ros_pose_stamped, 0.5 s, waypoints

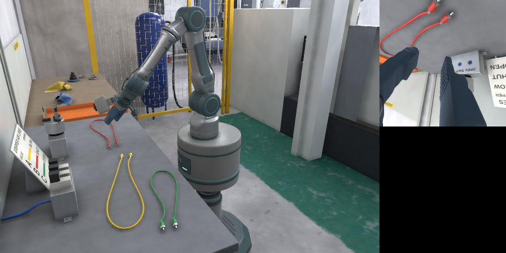R 502 -84 141, 44 -51 -74, 81 58 9, 42. Base. Camera 768 1195 618, -44 -81 -38, -88 48 -1
pose: {position: {x: 0.5015, y: -0.0843, z: 0.1406}, orientation: {x: 0.442, y: 0.821, z: -0.129, w: 0.338}}
gripper: {position: 0.0423}
base: {forward: 0.0000, left: 0.0000, turn_left: 0.000}

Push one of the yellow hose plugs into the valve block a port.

pose: {position: {x: 0.4681, y: 0.0126, z: 0.1028}, orientation: {x: 0.662, y: 0.680, z: 0.037, w: 0.313}}
